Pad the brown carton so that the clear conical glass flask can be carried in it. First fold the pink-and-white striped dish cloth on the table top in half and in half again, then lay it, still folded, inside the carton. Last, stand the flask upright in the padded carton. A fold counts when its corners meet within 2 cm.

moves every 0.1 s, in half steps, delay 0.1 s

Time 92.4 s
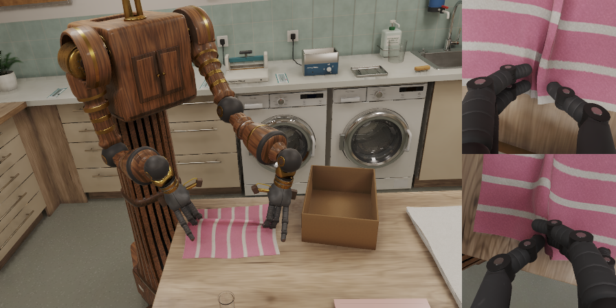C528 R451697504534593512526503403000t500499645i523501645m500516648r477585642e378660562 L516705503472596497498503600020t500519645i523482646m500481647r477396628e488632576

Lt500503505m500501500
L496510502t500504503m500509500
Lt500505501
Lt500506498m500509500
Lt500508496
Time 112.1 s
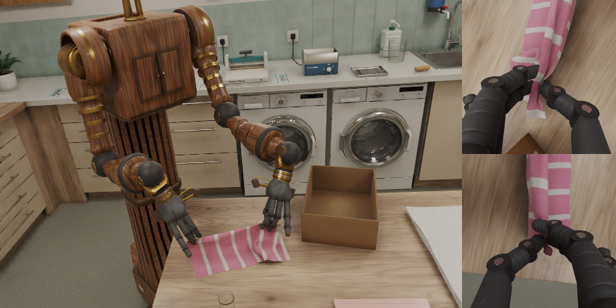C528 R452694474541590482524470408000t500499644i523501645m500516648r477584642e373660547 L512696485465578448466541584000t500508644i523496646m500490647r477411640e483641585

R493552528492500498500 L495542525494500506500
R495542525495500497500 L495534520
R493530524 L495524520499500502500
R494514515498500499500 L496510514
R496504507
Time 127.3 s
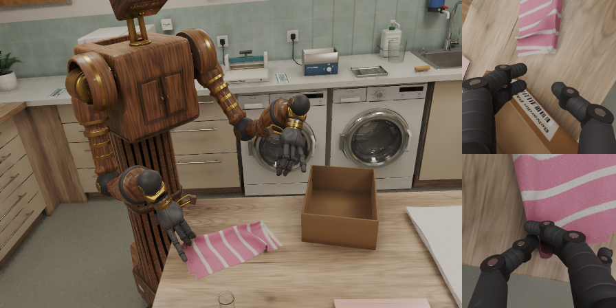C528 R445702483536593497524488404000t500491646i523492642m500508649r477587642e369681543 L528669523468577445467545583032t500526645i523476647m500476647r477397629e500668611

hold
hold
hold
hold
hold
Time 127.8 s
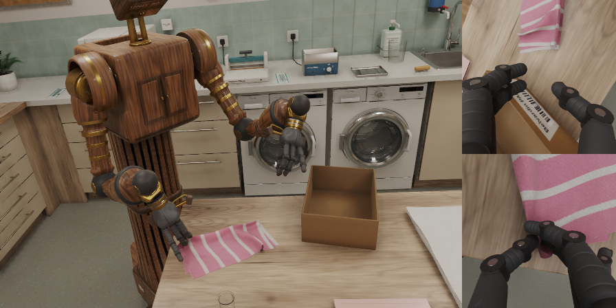C528 R444702484536593497524488404000t500491646i523492642m500508649r477587642e369681543 L528669523468577445467545583032t500526645i523476647m500476647r477397629e500668611

hold
hold
R500500500
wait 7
R499496502t500511494i500503501m500486493r500504498
R499494502t500501497i500514503m500497496r500508494
R500492500t500488499i500523503m500511497r500513490
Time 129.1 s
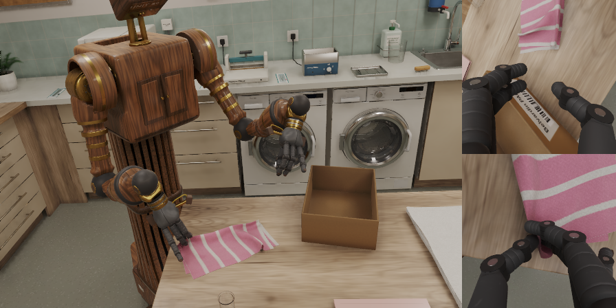C528 R444702484536593497524488404000t500491645i523495643m500509649r477589640e369681543 L528669523468577445467545583032t500526645i523476647m500476647r477397629e500668611

R500490500t500482500i500525503m500517498
R499476497502502501500t500482500i500523502m500518499r500509492
R501464491503504499500t500489500m500511500
R506472471506514501500m500504500
R510490452511524504500
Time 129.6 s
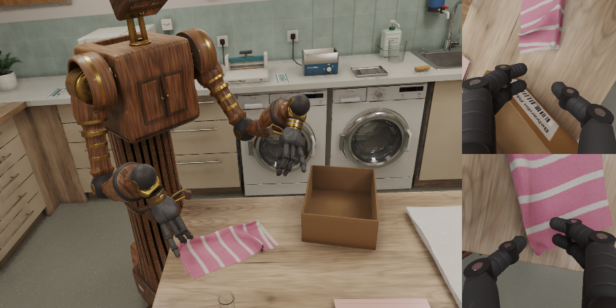C528 R444696482536593497521489403034t500474645i523523647m500525647r477601630e369680540 L528669523468577445467545583032t500526645i523476647m500476647r477397629e500668611

R511502442513528505500
R512506437513528505500
R511506442511528504500
R509506450510524503500
R505504464508518502500
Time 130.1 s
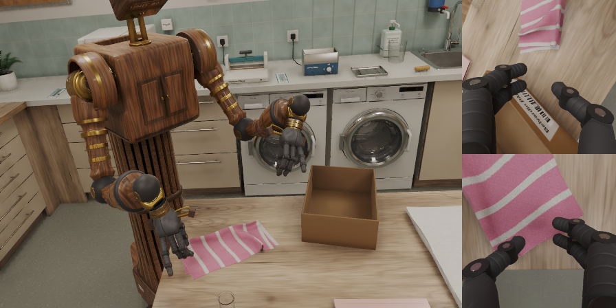C528 R447697466531595500495502400035t500473645i523525647m500526647r477602629e375675525 L528669523468577445467545583032t500526645i523476647m500476647r477397629e500668611

R504502477505512503500
R502502489502506501500
hold
hold
hold
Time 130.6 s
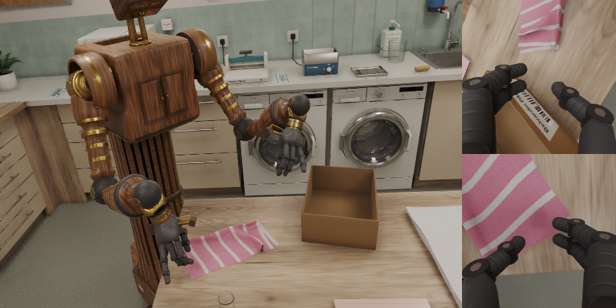C528 R448698461529596501487505401035t500473645i523525647m500526647r477602629e377673520 L528669523468577445467545583032t500526645i523476647m500476647r477397629e500668611

R502514501
R504528500
R504530500
R503524499
R500522500
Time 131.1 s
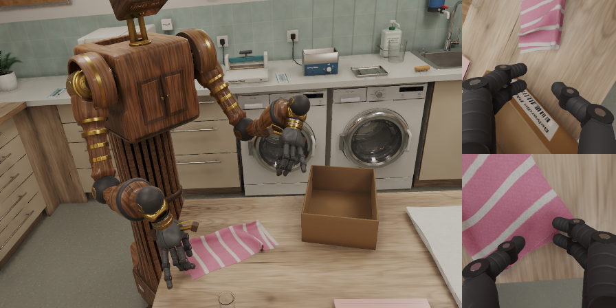C528 R449703461530596501487505401035t500473645i523525647m500526647r477602629e378674522 L529669523468577445467545583032t500526645i523476647m500476647r477397629e500668611

R499518502
R499510502
hold
hold
hold
R497506505500488500500t500491500i500509500m500510501
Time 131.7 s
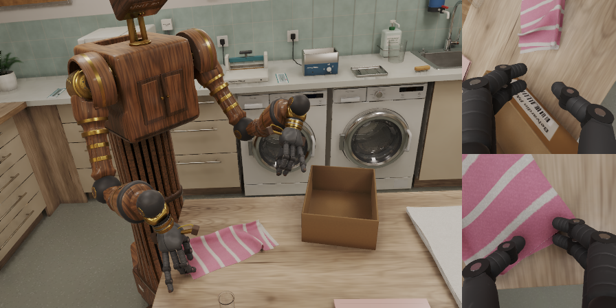C528 R449706461530595501487504401035t500473645i523525647m500525646r477602629e377674523 L528669523468577445467545583032t500526645i523476647m500476647r477397629e500668611

R494506510499478502500t500486500i500514500m500518500
R494504510499478502500m500520500
R496504507500482500500m500520500
R495504504503486499500m500516500
R494504506502490501500
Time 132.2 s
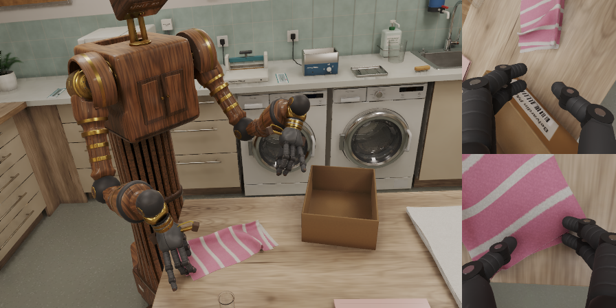C528 R448706463529596503503503400061t500461645i523538647m500539646r477602629e377675523 L528669523468577445467545583032t500526645i523476647m500476647r477397629e500668611

R495504504502492501500m500509501
R497504505502492501500m500506501
R498504503502492501500m500503502
R498504503m500501501
Rm500499501
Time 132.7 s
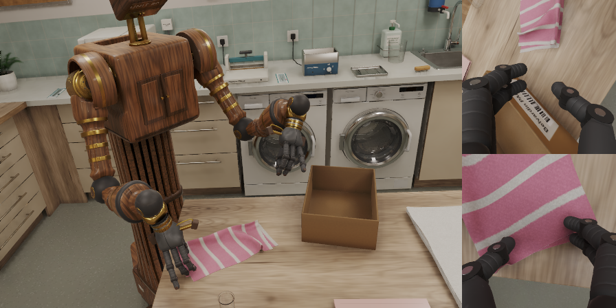C528 R447706465529596506511503401070t500459645i523539647m500548646r477602629e376675523 L528669523468577445467545583032t500526645i523476647m500476647r477397629e500668611

Rm500497501
Rm500495501
Rm500494501
Rm500492501
R499506502500498500500m500491501
R499508502497498501500m500490501
Rm500490501
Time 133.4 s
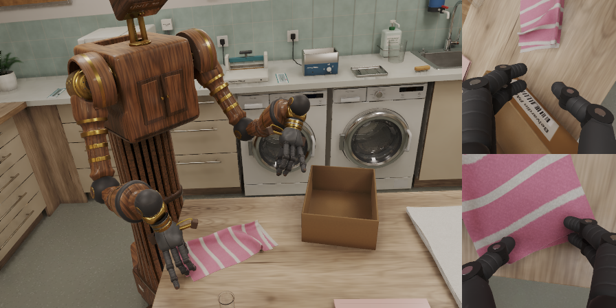C528 R447706464529596504512501401068t500459645i523539647m500545647r477602629e376675524 L528669523468577445467545583032t500526645i523476647m500476647r477397629e500668611

R500506504502500501500t500501500i500499500m500497500
Rt500505500i500496500m500497500r500500501
Rt500509499i500493499m500495499r500497503
R499506502503500499500t500508499r500494505
R499506502500500500500r500494505
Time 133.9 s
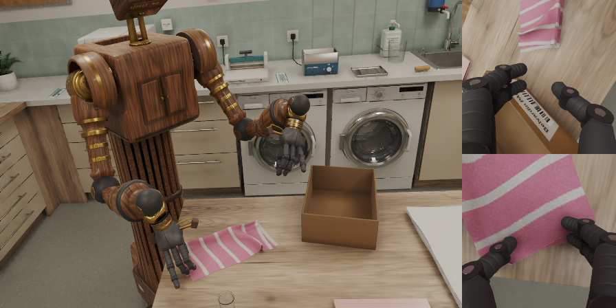C528 R447706465529596503512500401062t500463644i523535646m500543646r477601630e376675525 L528669523468577445467545583032t500526645i523476647m500476647r477397629e500668611

Rt500503500i500498500r500494505
R499506502500500500500r500494505
Rr500494504
Rt500501501r500498501
Rr500501499
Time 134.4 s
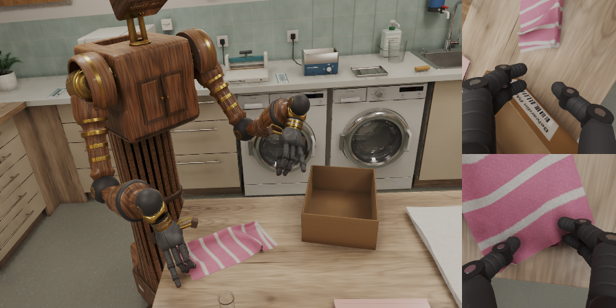C528 R447706465529596503512499401056t500466644i523532646m500540646r477591638e375675525 L528669523468577445467545583032t500526645i523476647m500476647r477397629e500668611

Rt500500501i500501501r500504497
R497506501500496500500t500494501i500506501m500504501r500505497
R496506502500494500500t500483501i500517501m500512501r500507495
R496506502499494502500t500475500i500523500m500517500r500507494
R495508504t500476500i500520500m500518500
R497508505502496501500t500478498i500512499m500515499
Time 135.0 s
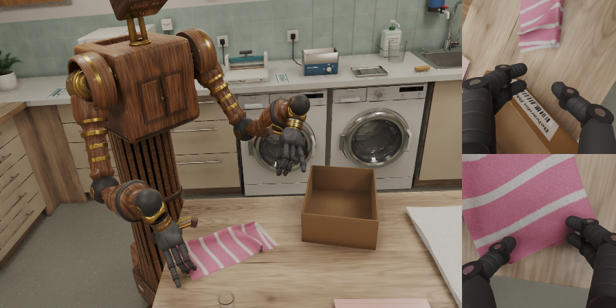C528 R446706465529596504516499401079t500453645i523550647m500550647r477600632e375675525 L528669523468577445467545583032t500526645i523476647m500476647r477397629e500668611

R495506504502496501500t500483498m500511499
R496506502500496500500t500488498m500510499r500502498
R497506501t500498500m500507499
R497504501502498501500t500503500
R496504502r500503498
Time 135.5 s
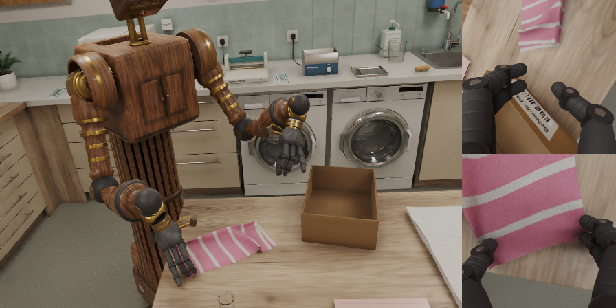C528 R446706466529596505519499402107t500436644i523558647m500560646r477598634e375675525 L528669523468577445467545583032t500526645i523476647m500476647r477397629e500668611

R496504502502498501500t500504501m500502500
R496504502502496501500i500499500r500505496
Rt500508502i500495501m500493502r500502498
R496504502500498500500t500513502i500490501m500488502r500498502
Rt500519501i500486501m500483502r500494505
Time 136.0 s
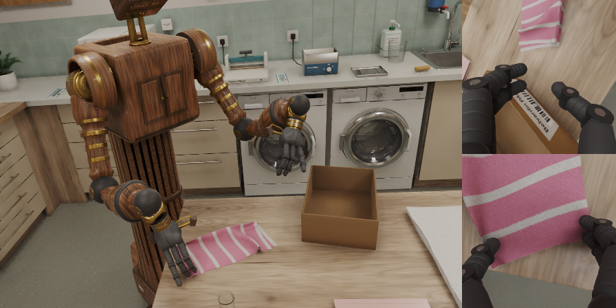C528 R445706467529596506521500402104t500440645i523555647m500562646r477600631e374675525 L528669523468577445467545583032t500526645i523476647m500476647r477397629e500668611

R496506500i500490500r500493505
Rt500511501i500495500m500490501r500493505
R498508499t500505500m500495500r500493505
Rt500502500i500501500r500493504
Rt500502499r500494504
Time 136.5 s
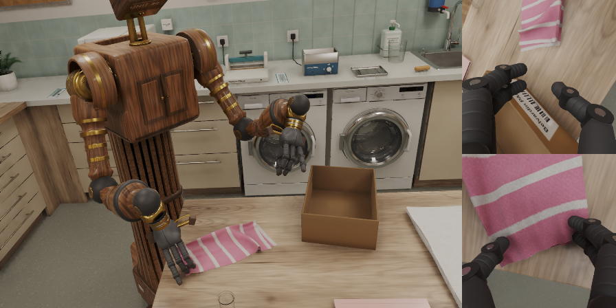C528 R445706467529595506521500402082t500451646i523544647m500551647r477592638e374675525 L528669523468577445467545583032t500526645i523476647m500476647r477397629e500668611

Ri500500499r500497501
Rm500496500
Rt500501500r500503498
Rr500506496
R497498501i500501500r500506496
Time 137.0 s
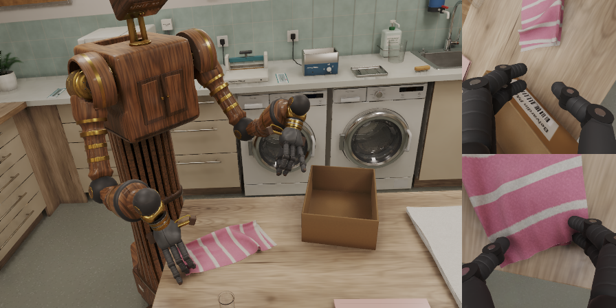C528 R445706467529595506521500402081t500452645i523544646m500551647r477588640e374675525 L528669523468577445467545583032t500526645i523476647m500476647r477397629e500668611

R499480502t500499500i500502500m500497500r500508495
R506458501501498498500t500497500i500505500m500499500r500509493
R517438503501498494500t500496500i500505500m500502500r500510493
R523438504502500492500m500502500
R523452504502500492500
